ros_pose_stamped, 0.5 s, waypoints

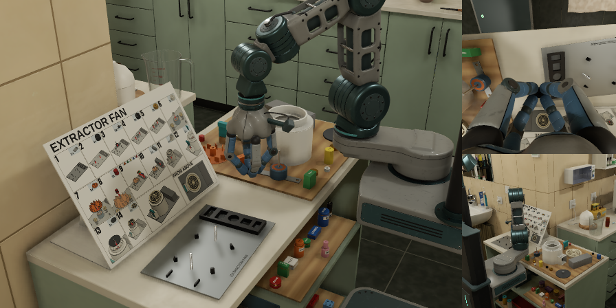R 391 270 133, 0 -1 -100, 75 66 0, 12, tips 0 -15 157, 15 0 157, 0 16 157, -16 0 157. Base. Camera -175 1287 797, 46 -75 -47, -86 -51 -1
pose: {position: {x: 0.3906, y: 0.2695, z: 0.1330}, orientation: {x: 0.411, y: 0.912, z: -0.002, w: 0.002}}
gripper: {position: 0.0122}
thumb: {thumb_x: 0.0000, thumb_y: -0.0152, thumb_z: 0.1573}
index: {index_x: 0.0149, index_y: 0.0000, index_z: 0.1573}
middle: {middle_x: 0.0000, middle_y: 0.0160, middle_z: 0.1570}
ring: {ring_x: -0.0164, ring_y: 0.0000, ring_z: 0.1571}
base: {forward: 0.0000, left: 0.0000, turn_left: 0.000}

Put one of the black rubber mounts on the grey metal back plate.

pose: {position: {x: 0.4076, y: 0.4111, z: 0.1014}, orientation: {x: 0.410, y: 0.912, z: 0.001, w: 0.002}}
gripper: {position: 0.0006}
thumb: {thumb_x: 0.0000, thumb_y: -0.0071, thumb_z: 0.1536}
index: {index_x: -0.0004, index_y: 0.0000, index_z: 0.1489}
middle: {middle_x: 0.0000, middle_y: 0.0013, middle_z: 0.1490}
ring: {ring_x: -0.0015, ring_y: 0.0000, ring_z: 0.1490}
